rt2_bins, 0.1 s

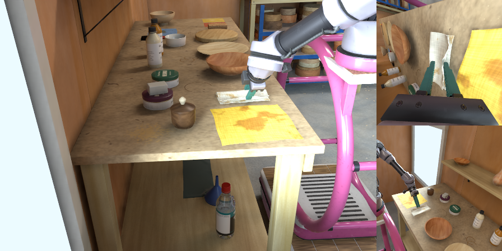R 204 -455 33, -71 -3 -70, 70 3 -71, 22. Camera 1249 -672 475, -88 1 -47, 3 100 -3

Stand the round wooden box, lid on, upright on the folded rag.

0 136 128 135 128 128 128 184
